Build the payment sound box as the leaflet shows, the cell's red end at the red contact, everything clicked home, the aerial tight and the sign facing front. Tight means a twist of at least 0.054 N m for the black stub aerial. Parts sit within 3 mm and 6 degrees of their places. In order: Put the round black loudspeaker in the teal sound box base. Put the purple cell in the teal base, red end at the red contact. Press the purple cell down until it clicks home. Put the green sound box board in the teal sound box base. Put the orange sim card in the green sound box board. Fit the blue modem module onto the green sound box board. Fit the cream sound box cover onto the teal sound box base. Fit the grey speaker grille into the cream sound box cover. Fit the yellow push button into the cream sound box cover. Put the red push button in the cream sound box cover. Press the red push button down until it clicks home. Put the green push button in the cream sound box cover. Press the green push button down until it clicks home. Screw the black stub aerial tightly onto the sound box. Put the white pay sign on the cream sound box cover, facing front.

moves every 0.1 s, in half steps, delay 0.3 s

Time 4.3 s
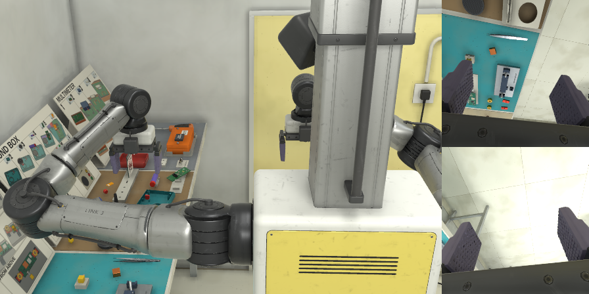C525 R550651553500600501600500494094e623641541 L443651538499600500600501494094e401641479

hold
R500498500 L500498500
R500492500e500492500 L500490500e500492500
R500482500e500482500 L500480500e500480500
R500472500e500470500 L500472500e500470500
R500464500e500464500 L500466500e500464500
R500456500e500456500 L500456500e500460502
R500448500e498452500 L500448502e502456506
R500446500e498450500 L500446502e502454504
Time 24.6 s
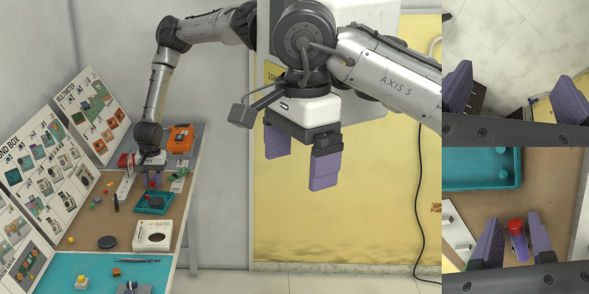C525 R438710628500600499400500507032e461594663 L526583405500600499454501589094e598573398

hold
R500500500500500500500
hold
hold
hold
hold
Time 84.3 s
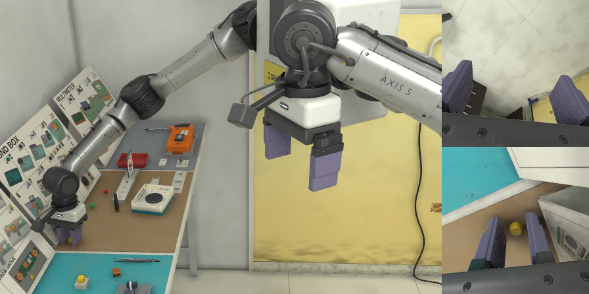C525 R391710549500600499405500531021e442624599 L526583405500600499454501589094e598573398

hold
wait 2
R500474502e490482518
R504448508e485468542
R521434534e487460582
R545442559500498500500
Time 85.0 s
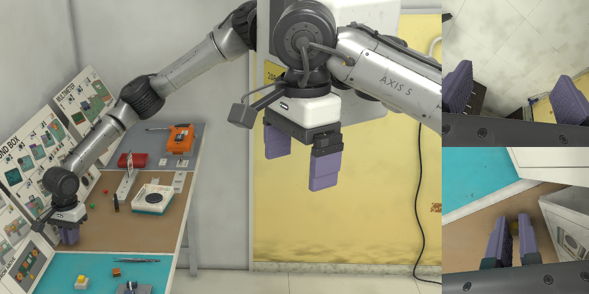C525 R391707549499600499405500531012e441623600 L526583405500600499454501589094e598573398

R567464581
R575482587500496498500
R575492589
R576492591500496498500
R576490595500496498500
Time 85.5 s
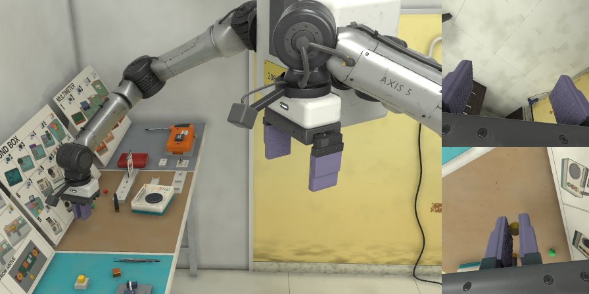C525 R403697564499600499405499530012e442614625 L526583405500600499454501589094e598573398

R578488595500496498500e540456593
R580488593500496500500e541452587
R580488591500496500500
R580492591
R575496589500496498500
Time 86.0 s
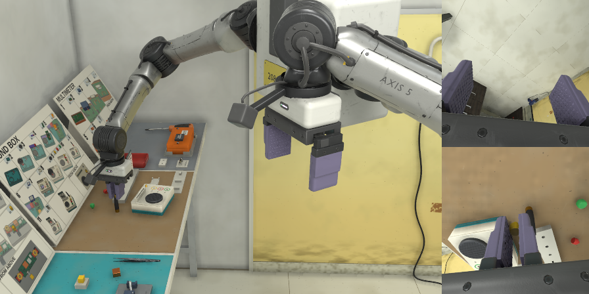C525 R425693589499600499403499526012e452605650 L526583405500600499454501589094e598573398

R567508581
R559518567
R537532541500498500500
R514538518
R500530504
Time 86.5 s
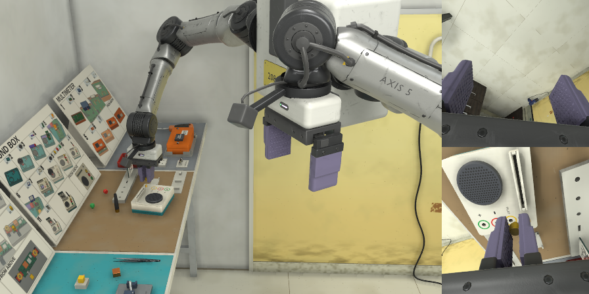C525 R441694608500600499403500524012e464595665 L526583405500600499454501589094e598573398

R498514498
hold
hold
hold
hold
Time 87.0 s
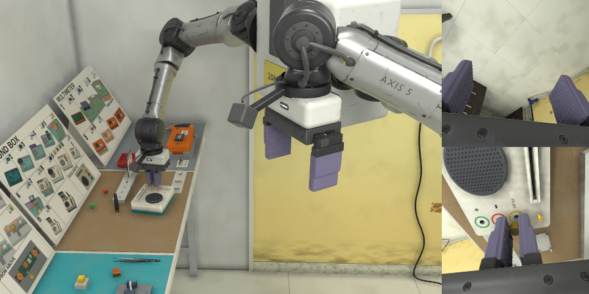C525 R443700610500600499403500523012e464597664 L526583405500600499454501589094e598573398

R496502498
R494504496
R496508492
R498508492
R500508496
R500506500
hold
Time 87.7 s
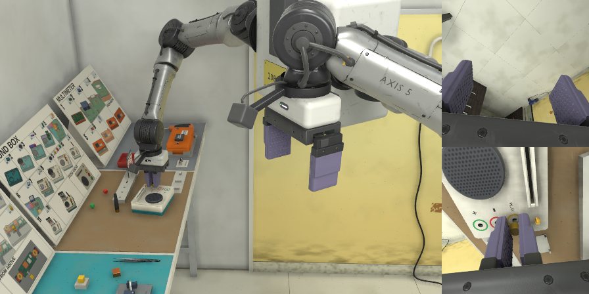C525 R442701609500600499403500523012e463599663 L526583405500600499454501589094e598573398

hold
hold
R500506500
R500510500
R500510500
hold
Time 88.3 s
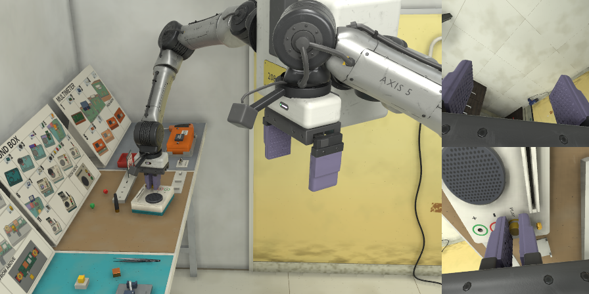C525 R442702609500600499403500523012e463599663 L526583405500600499454501589094e598573398

hold
R500506500500500500514
R500506500500500500510
hold
hold
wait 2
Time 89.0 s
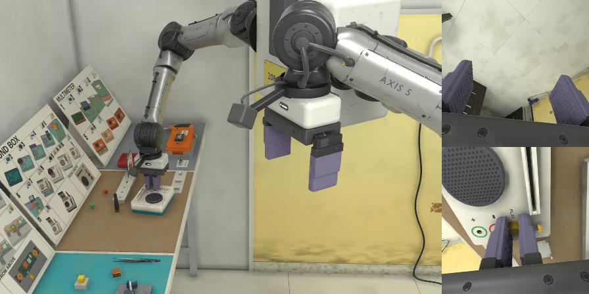C525 R442703609500600499403500523013e463600663 L526583405500600499454501589094e598573398

R498500498
R498478498
R500452498
R500428500500500500505
R502416500
R496410494502496502500
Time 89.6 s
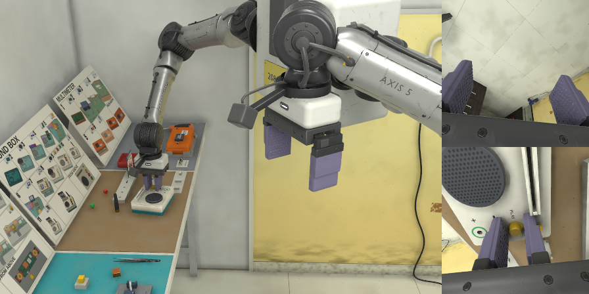C525 R442701609500600499403500523022e463597664 L526583405500600499454501589094e598573398

R490410490506492506500
R480428484516478512505
R472450482526464518497
R464476479532456521500
R462494481536454521500e463534461
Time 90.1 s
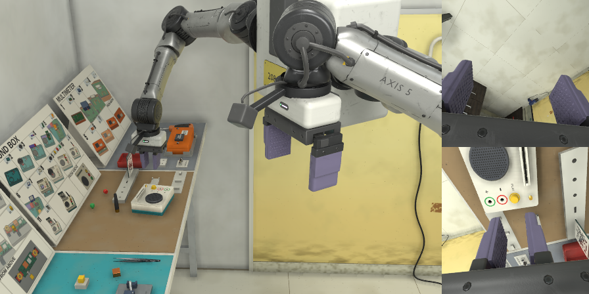C525 R441679608497600502402496519027e466587669 L526583405500600499454501589094e598573398

R464508481540454517500
R464514479542456515500
R464522483544458513500
R458526487546460511500
R448538497548462509500
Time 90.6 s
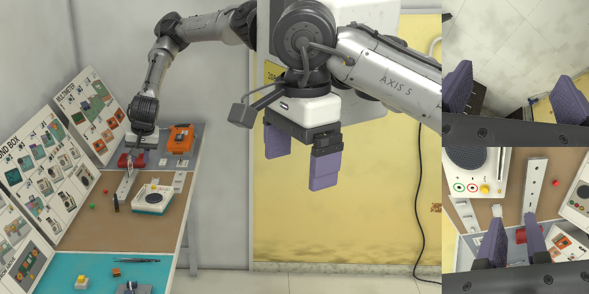C525 R431676602473592529406481472024e457596659 L526583405500600499454501589094e598573398

R442548505548466507500
R438560521542472505500
R437568537532478503500
R439572549520486502500
R445568553510494502500
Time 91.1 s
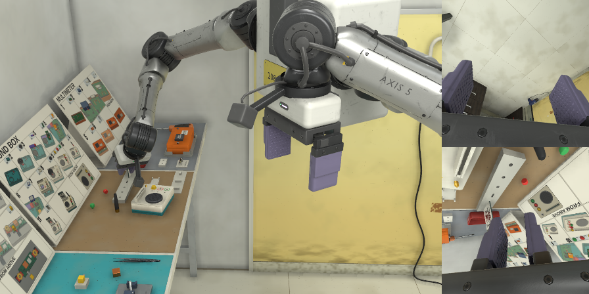C525 R419685601456574550420492441024e450608645 L526583405500600499454501589094e598573398

R457556545504498500500
R471544536e498510490
R484526520
hold
hold
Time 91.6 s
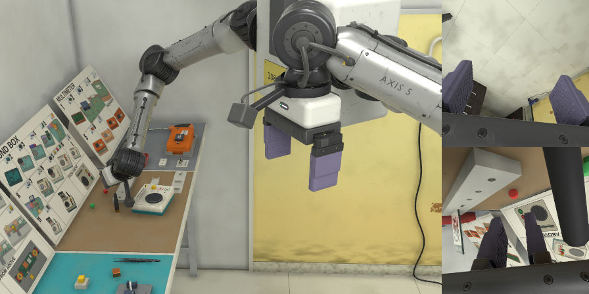C525 R405701612450566556425501433024e450614640 L526583405500600499454501589094e598573398

hold
hold
R490512512
R480524522500498500500
R476528524
R480524520
